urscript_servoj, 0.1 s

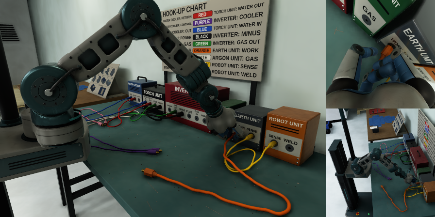R joints 80 -70 47 97 -14 -3 74, 672 -179 56, 65 13 -74, 20 -98 0, 23, tips 0 -22 158, -12 0 129, 0 20 157, 23 0 97. Torso joints 594. Base. Camera 88 -726 391, 45 85 -28, 88 -47 -2
servoj([1.3919, -1.2299, 0.8186, 1.6857, -0.2371, -0.0591, 1.2830])
rq_move(218)
set_thumb([0.000, -0.022, 0.158])
set_index([-0.012, 0.000, 0.129])
set_middle([0.000, 0.020, 0.157])
set_ring([0.023, 0.000, 0.097])
set_torso([0.594])
set_base([0.000, 0.000, 0.0000])

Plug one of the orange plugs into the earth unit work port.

servoj([1.3836, -1.2203, 0.8030, 1.6803, -0.2345, -0.0230, 1.2881])
rq_move(221)
set_index([-0.013, 0.000, 0.129])
set_middle([0.000, 0.020, 0.155])
set_ring([0.024, 0.000, 0.099])
set_base([0.000, 0.000, 0.0001])
